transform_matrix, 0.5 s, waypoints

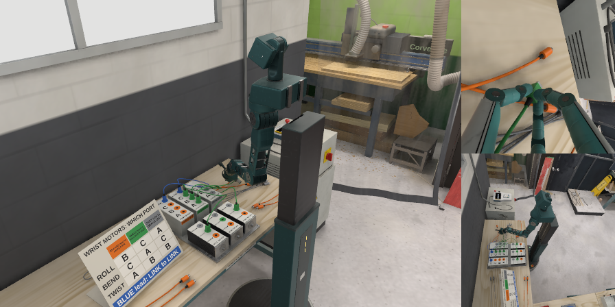R 456 -268 54, 19 -69 -70, -74 -57 36, 10, tips 0 -20 152, 1 0 149, -17 10 152. Base. Camera -713 1184 1252, 56 -67 -48, -78 -63 -2
matrix: 0.644 -0.740 0.194 0.456 -0.446 -0.570 -0.690 -0.268 0.621 0.358 -0.697 0.054; gripper: 0.010; thumb: 0.000 -0.020 0.152; index: 0.001 0.000 0.149; middle: -0.017 0.010 0.152
base: 0.000 0.000 0.000

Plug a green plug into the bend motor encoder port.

matrix: 0.710 -0.663 0.239 0.455 -0.344 -0.622 -0.703 -0.260 0.615 0.417 -0.669 0.087; gripper: 0.000; thumb: 0.000 -0.003 0.145; index: -0.012 -0.007 0.140; middle: 0.003 -0.002 0.140
